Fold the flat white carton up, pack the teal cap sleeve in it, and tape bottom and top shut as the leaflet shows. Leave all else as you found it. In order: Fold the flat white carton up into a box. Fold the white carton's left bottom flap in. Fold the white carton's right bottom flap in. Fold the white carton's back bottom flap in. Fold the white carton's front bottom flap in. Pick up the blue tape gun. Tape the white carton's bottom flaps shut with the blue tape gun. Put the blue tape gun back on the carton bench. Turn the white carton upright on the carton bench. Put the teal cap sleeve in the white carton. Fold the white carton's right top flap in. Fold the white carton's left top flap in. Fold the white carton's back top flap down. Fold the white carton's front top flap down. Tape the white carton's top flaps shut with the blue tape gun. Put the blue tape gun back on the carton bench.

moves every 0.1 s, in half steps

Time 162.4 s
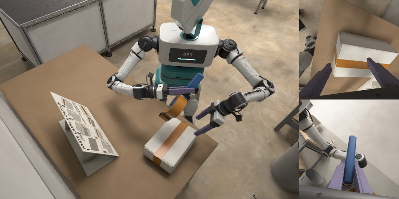C551 R556677406599487493486445418022e449722459 L567726391454589508473494404100e659692425

R399478435525500541500 L556472566489520489500
R396484443529496540500 L556470568489520489500
R391486452534494537500 L558470566491520489500
R385484465538496533500 L558472564491518489500
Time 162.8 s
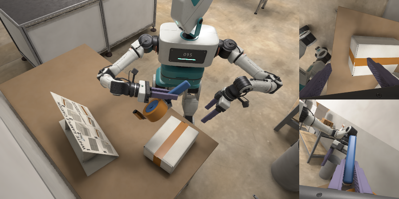C551 R532673393598517496503464407022e442700451 L580720406463593505458489410100e669688432

R387484484539502529500 L556472566489518489500e540472533
R393484501539512525500 L554470567489520489500e540470535
R403486520538528519500 L556470568491520489500
R407486535534540516500 L552474563491518489500
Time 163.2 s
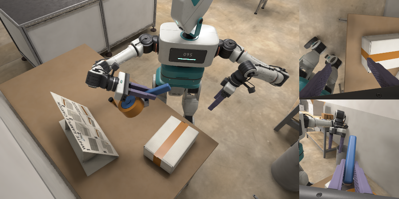C551 R508669394593536494496495400022e436686454 L593714420471596502445485418100e679683440

R408494545532546516500 L533484540495512493500
R405504550532548518500
R400516554531548522500
R394522557529546524500
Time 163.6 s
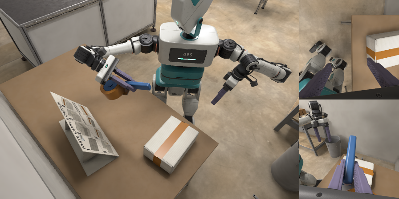C551 R487669404581551472459516410022e424680478 L597713425474597501441485421100e681681444

R393520561527546526500
R395514565525546527500
R390508569521546529500
R388506570518544531500
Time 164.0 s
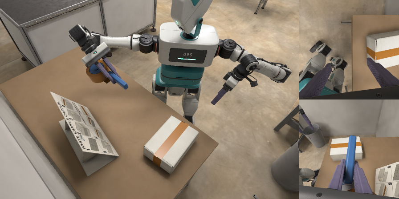C551 R464672418556570457427519435022e421673500 L597713425474597501441485421100e681681443

R386510570517544528500e504488561
R395512563515542526500e508494551
R435508538510526515500e505496527
R478504513505508507500e500498500
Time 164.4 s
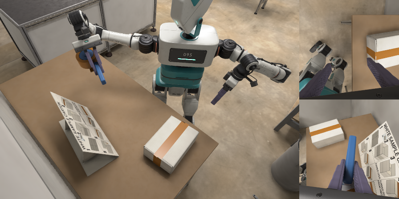C551 R444674430531581451409510460022e423670513 L597712425474597501441485421100e681681443

Re498500488
hold
R494500503504504502500
R457514519507526509500
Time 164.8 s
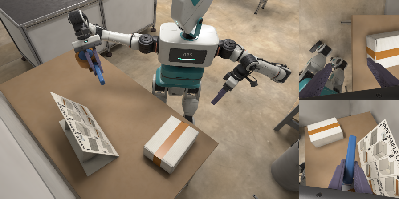C551 R443674430529582452408510461022e423671513 L597713425474597501441485421100e681681443

R419530536508548513500
R406538542508558513500
R406544542509560511500
R412546545507562509500
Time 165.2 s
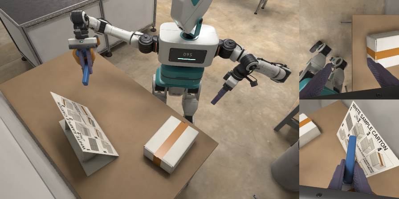C551 R427681436505586449400504496022e428667530 L597712425474597501441485421100e681681443

R417544554507562507500
R418546562507562505500
R415552564508562501500
R416560562508562499500
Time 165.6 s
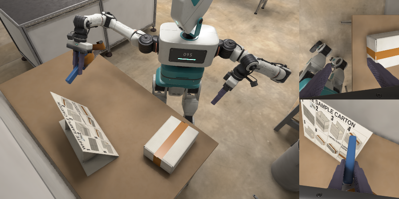C551 R406694448477588458412500548022e436665543 L597713425474597501441485421100e681681443

R418568560510560497500e512488514
R420574558510556499500e504492502
R417578554510554501500
R415578554509552505500
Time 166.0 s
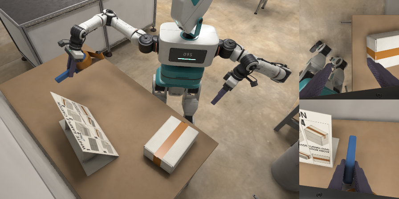C551 R389709458464589473437497578022e438662545 L597712425474597501441485421100e681681443

R415578554509552507500
R415578552507552509500
R411578547505550511500e473508462
R411576547502552512500e469518458
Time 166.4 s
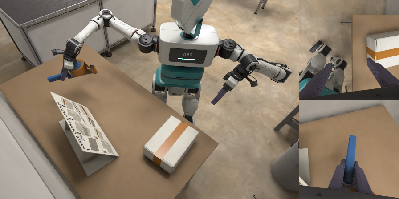C551 R366729469450587497477491597022e435662540 L597713425474597501441485421100e681681443

R411576549502554514500
R415578550500554518500
R421582550498556518500
R431582550496554516500
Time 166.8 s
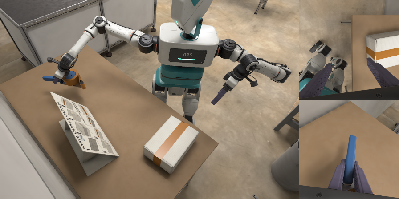C551 R345747480442579519521492598022e427666528 L597712425474597501441485421100e681681443

R444580543496546514500
R464570528497530510500
R482558512498516504500
R496544501500506500500
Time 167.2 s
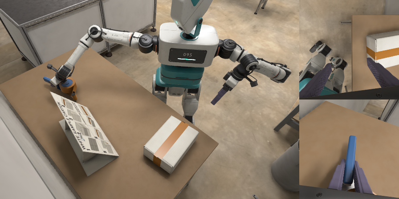C551 R334763487441575531545498589022e423673514 L597713425474597501441485421100e681681443

R502534498
R504518499
R504504499498500498500
hold
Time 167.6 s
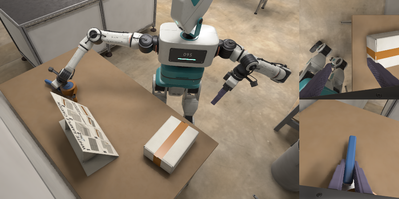C551 R335768487442575531545498589022e422674511 L597713425474597501441485421100e681681443

R502498500500500498500
hold
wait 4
R502496500501500496500
hold
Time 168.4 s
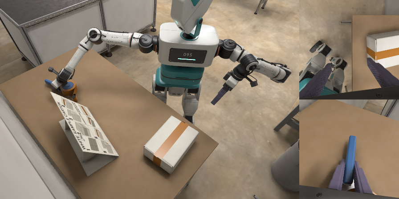C551 R335768487442575532545497589022e422674511 L597713425474597501441485421100e681681443

hold
hold
R502502500
R502504502498500498500
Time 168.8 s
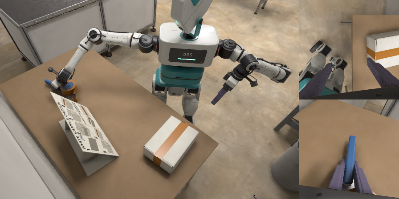C551 R335768487442575532545497589022e422674511 L597713425474597501441485421100e681681443

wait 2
R500500500
hold
R500502500500500500540
R500502500500500500540
